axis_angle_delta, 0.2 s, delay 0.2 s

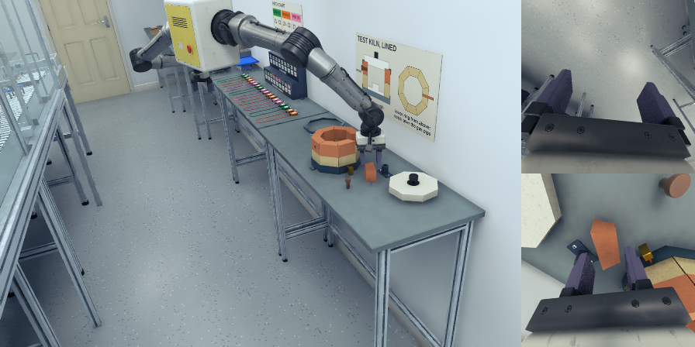R 237 -741 928, 0 0 -100, -79 61 0, 44. L 170 522 952, 0 0 -100, 50 -87 0, 94. Base. Camera -732 -1691 1636, 42 77 -48, 84 -53 -12

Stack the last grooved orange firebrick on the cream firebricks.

right position: -0.1 0.1 -0.6; rotation: -0.52 0.59 0.61 0.1
left position: 0.0 0.0 0.0
base: 0.0 0.0 0.0
